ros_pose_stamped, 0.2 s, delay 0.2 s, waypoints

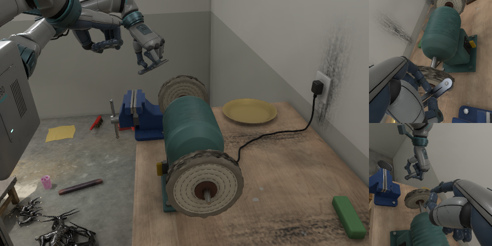R 356 -37 1242, 14 15 -98, 58 79 21, 0, tips 33 78 95, 29 110 116, 5 29 74, -8 26 68, -19 29 65. L 448 217 1126, 5 4 -100, -65 76 0, 0, tips 18 -33 105, 18 -60 105, 6 -30 72, -8 -29 65, -17 -31 57. Camera 451 -680 1444, 9 86 -50, 99 -12 -3
right_pose: {position: {x: 0.3555, y: -0.0369, z: 1.2415}, orientation: {x: 0.312, y: 0.944, z: 0.095, w: 0.045}}
right_gripper: {position: 0.0000}
right_thumb: {thumb_x: 0.0326, thumb_y: 0.0780, thumb_z: 0.0947}
right_index: {index_x: 0.0290, index_y: 0.1103, index_z: 0.1156}
right_middle: {middle_x: 0.0053, middle_y: 0.0289, middle_z: 0.0738}
right_ring: {ring_x: -0.0081, ring_y: 0.0261, ring_z: 0.0680}
right_little: {little_x: -0.0192, little_y: 0.0286, little_z: 0.0647}
left_pose: {position: {x: 0.4476, y: 0.2169, z: 1.1260}, orientation: {x: -0.347, y: 0.937, z: 0.012, w: 0.031}}
left_gripper: {position: 0.0000}
left_thumb: {thumb_x: 0.0179, thumb_y: -0.0326, thumb_z: 0.1047}
left_index: {index_x: 0.0184, index_y: -0.0604, index_z: 0.1052}
left_middle: {middle_x: 0.0056, middle_y: -0.0297, middle_z: 0.0722}
left_ring: {ring_x: -0.0080, ring_y: -0.0287, ring_z: 0.0646}
left_little: {little_x: -0.0168, little_y: -0.0313, little_z: 0.0568}

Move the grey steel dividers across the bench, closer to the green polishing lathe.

right_pose: {position: {x: 0.3555, y: -0.0372, z: 1.2413}, orientation: {x: 0.319, y: 0.942, z: 0.093, w: 0.046}}
right_thumb: {thumb_x: 0.0326, thumb_y: 0.0781, thumb_z: 0.0945}
right_index: {index_x: 0.0297, index_y: 0.1095, index_z: 0.1156}
right_middle: {middle_x: 0.0053, middle_y: 0.0284, middle_z: 0.0747}
right_ring: {ring_x: -0.0086, ring_y: 0.0261, ring_z: 0.0690}
right_little: {little_x: -0.0184, little_y: 0.0288, little_z: 0.0650}
left_pose: {position: {x: 0.4078, y: 0.1451, z: 1.1555}, orientation: {x: -0.391, y: 0.920, z: 0.014, w: 0.028}}
left_thumb: {thumb_x: 0.0184, thumb_y: -0.0342, thumb_z: 0.1023}
left_index: {index_x: 0.0196, index_y: -0.0536, index_z: 0.1015}
left_middle: {middle_x: 0.0062, middle_y: -0.0299, middle_z: 0.0717}
left_ring: {ring_x: -0.0076, ring_y: -0.0281, ring_z: 0.0643}
left_little: {little_x: -0.0166, little_y: -0.0305, little_z: 0.0577}
